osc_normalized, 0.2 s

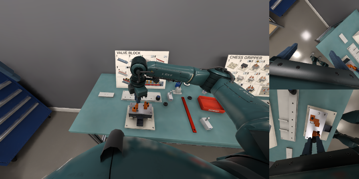R 413 -84 1006, 1 0 -100, -98 -20 -1, 15. L 403 400 1209, 24 8 -97, 34 -94 0, 110. Base. Head -10 45. Camera 109 -14 1397, 70 -12 -71, -17 -98 0

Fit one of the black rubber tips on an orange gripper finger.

[-0.006, 0.000, -0.026, 0.000, 0.000, 0.000, 1.00, 0.000, 0.000, 0.000, 0.000, 0.000, 0.000, -1.00, 0.000, 0.000, 0.000, 0.000, 0.000]
